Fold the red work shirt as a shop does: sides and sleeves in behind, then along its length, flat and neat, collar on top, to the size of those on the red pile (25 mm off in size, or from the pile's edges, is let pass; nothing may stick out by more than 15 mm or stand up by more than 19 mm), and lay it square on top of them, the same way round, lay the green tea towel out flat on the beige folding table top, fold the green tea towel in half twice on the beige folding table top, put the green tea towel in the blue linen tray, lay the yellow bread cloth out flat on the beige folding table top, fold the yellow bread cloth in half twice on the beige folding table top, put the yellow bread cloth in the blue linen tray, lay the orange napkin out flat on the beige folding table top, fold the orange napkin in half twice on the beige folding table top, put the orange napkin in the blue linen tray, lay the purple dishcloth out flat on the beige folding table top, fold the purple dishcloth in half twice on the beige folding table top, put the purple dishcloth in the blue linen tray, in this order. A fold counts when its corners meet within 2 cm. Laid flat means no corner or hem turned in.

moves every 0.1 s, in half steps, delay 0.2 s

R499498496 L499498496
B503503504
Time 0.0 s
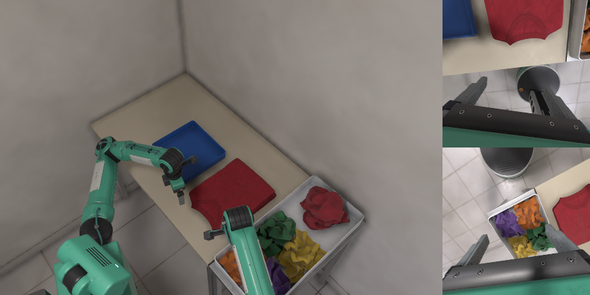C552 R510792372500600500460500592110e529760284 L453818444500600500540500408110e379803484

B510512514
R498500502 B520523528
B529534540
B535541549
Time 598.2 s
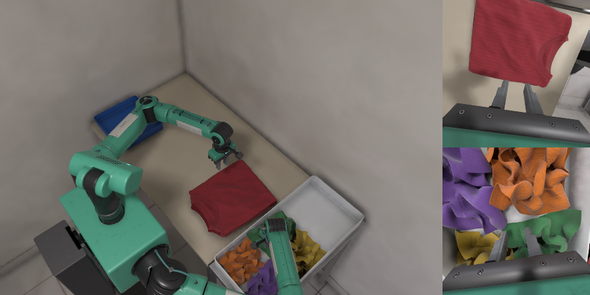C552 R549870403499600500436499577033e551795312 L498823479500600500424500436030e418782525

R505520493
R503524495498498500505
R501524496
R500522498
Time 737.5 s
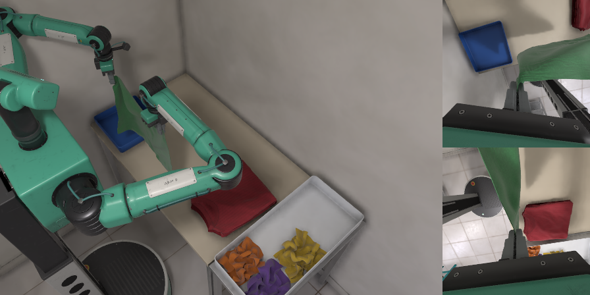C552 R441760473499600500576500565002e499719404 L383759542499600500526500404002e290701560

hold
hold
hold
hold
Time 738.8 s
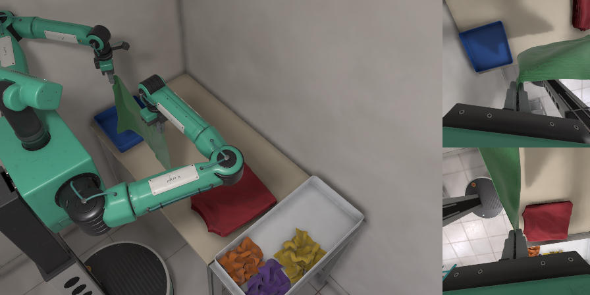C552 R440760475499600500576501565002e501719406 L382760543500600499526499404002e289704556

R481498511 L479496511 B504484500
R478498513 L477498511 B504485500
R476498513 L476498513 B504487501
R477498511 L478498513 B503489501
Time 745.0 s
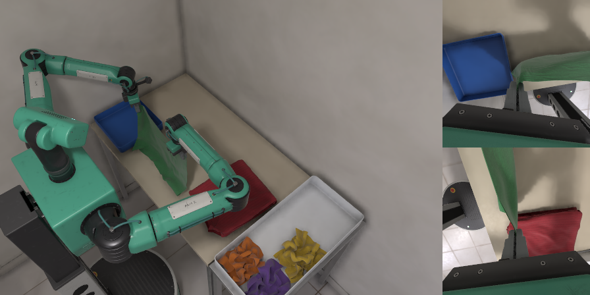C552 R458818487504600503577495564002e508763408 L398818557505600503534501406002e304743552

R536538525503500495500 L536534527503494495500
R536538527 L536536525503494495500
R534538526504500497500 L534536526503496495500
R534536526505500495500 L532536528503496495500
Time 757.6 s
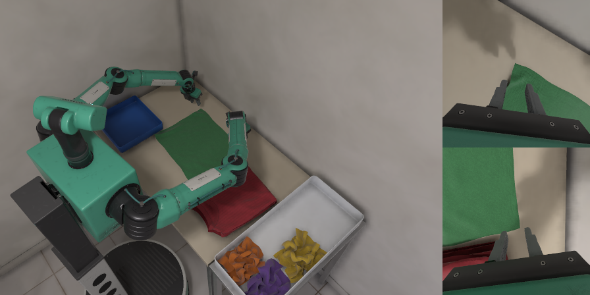C552 R520860539512599510576484564033e510780442 L461861614516597516586494450035e378771559

R445460467493500507500 L494464489487468508500
R445462467493500509503 L493466491487468508504
R443462467493500509500 L492466489487466508500
R445462467493500507500 L494466489487468508500
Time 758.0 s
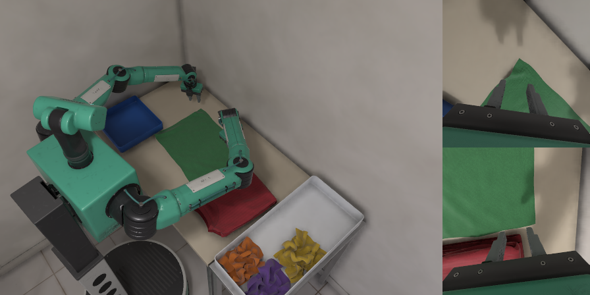C552 R510853533508600506576490564040e514777439 L460855612509599511595495469040e381769558

R443466465493500507500 L495466491489468508500
R443472465495500507500 L495470493491468505500
R443476463 L495476493492466503500
R442480461498500502505 L495480495496466503505
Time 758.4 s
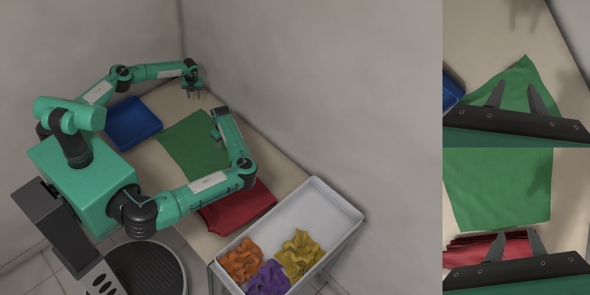C552 R498846527502600502576497564043e516774436 L460848611502600503600498493043e385767556

R438486460 L497482494500466500500
R438490460498500502497 L497482494502464500497
R440490460 L495484497502464500500
R440490460 L497486496500464500500
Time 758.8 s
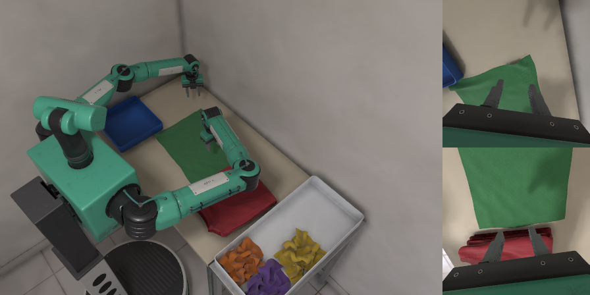C552 R484842518500600500576500565048e519773432 L459844610500600500598500521048e386765556

R438492458500500500500 L497486496500464500500
R438492458 L499486496500466500500e515494492
R442492461 L497486496500470500500
R451492466 L497486496500474500500
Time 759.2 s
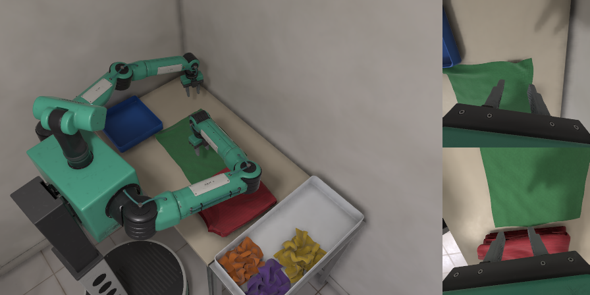C552 R473841511500600500577500564045e520773431 L459842611500600500590500543045e386763556

R466494476 L497490496500480500500
R480496487 L497496496500488500500
R489498493 L499498496500494500500
hold
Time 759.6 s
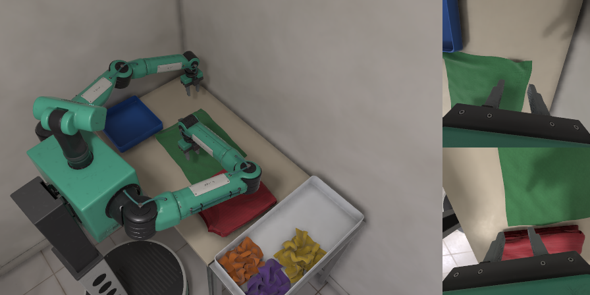C552 R463839505500600500577500564045e519774431 L459840611500600500580500560045e386761556

hold
L497496496
hold
hold
L497496496
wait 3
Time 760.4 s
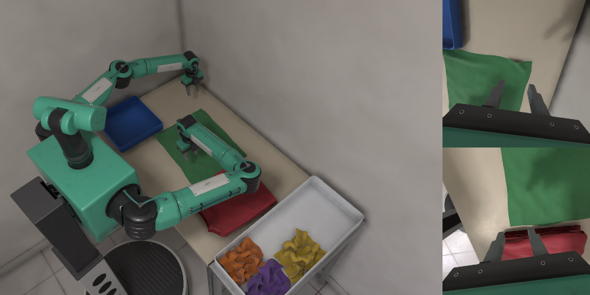C552 R462839504500600500576500564045e519774432 L459840611500600500579500562045e386761556

R499502496 L497500496
R499512496e498508502 L497510496e509522495
R500526498e500524502 L497526494e509536495
R500540498e498542502 L497540496e509550495
R500552498e498552500 L498550498e511558494
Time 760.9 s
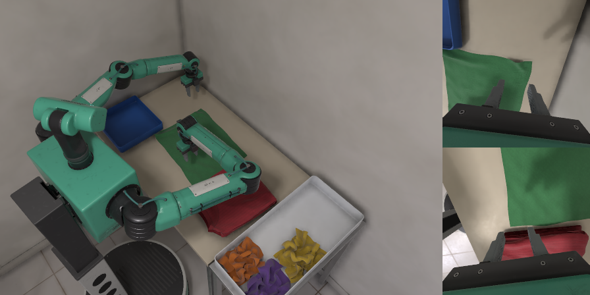C552 R462842504500600500577500564045e519776432 L459843610500600500579500562045e386764556

R500560498e498556500 L499558496e515564492
R500552498e498552500 L499552496e513560492
R500546498e498550500 L497544496e511556494
R500540498e498544500 L497536496e509550495
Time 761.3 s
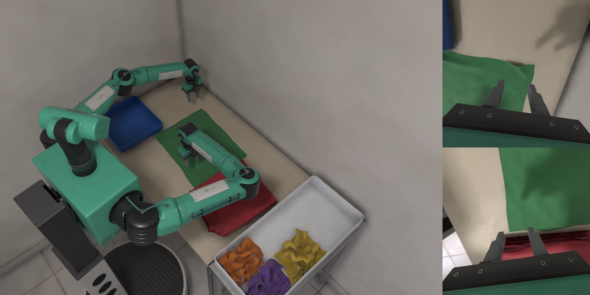C552 R462853504500600500577500564045e519784432 L459853611500600500579500562045e386772556

R497540496e498542500 L497538494e511550494
R498536498e498540502 L497534496e511546494
R500538498e500542502 L498538498e511548494
R500540498e500546500 L500540498e511552494
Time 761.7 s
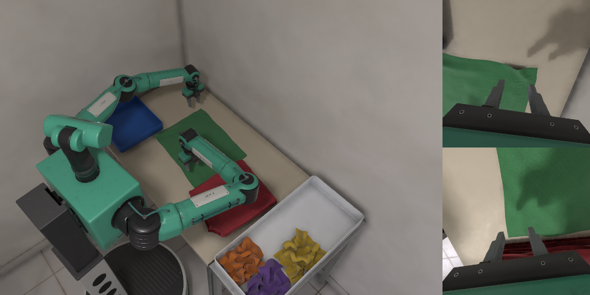C552 R462862504500600500577500564045e519793432 L459862610500600500579500562045e386782556

R500536498e500544500 L499536496e509550495
R500524498e500534500 L499522496e508538497
R500508498 L497506496
hold
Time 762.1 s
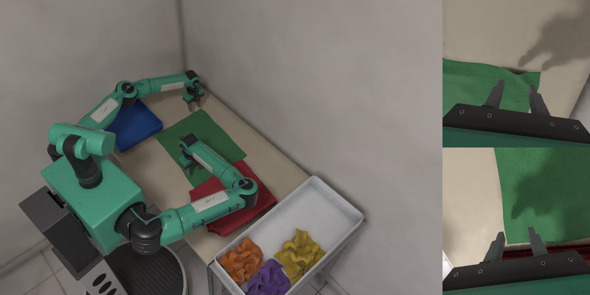C552 R462870504500600500576500564045e519802432 L459870611500600500579500562045e386791556

hold
hold
R500502498
B501500499
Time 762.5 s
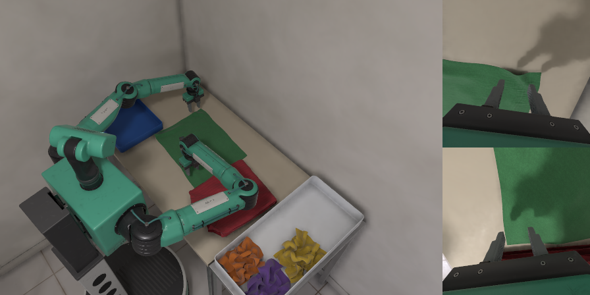C552 R462870504500600500576500564045e519804432 L459871610500600500579500562045e386792556

B505500491
B511499481
B514498476
L504502497 B510499484
